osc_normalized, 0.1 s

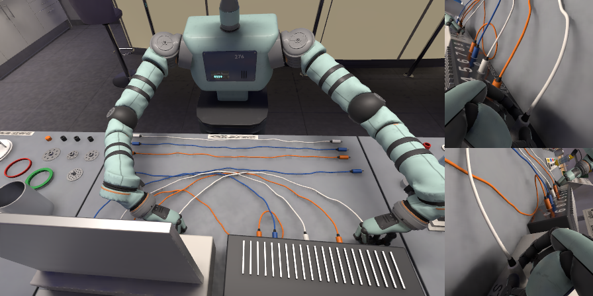R 665 -128 37, 37 1 -93, -1 100 0, 2, tips 16 28 90, 15 48 92, 5 37 53. L 655 384 37, 34 15 -93, -2 99 15, 3, tips 15 -27 91, 16 -48 91, 5 -38 53. Base. Camera 857 60 634, -65 -10 -75, -8 99 -6

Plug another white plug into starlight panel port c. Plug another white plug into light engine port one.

[-0.005, -0.004, 0.018, 0.000, 0.002, -0.007, 1.00, -0.003, -0.038, 0.019, -0.008, 0.035, 0.022, 0.000, 0.000, 0.000, -0.005, -0.004, 0.020, 0.000, 0.002, 0.007, 1.00, -0.004, 0.031, 0.012, -0.002, -0.031, 0.019, 0.000, 0.000, 0.000, 0.000, 0.000, 0.000]
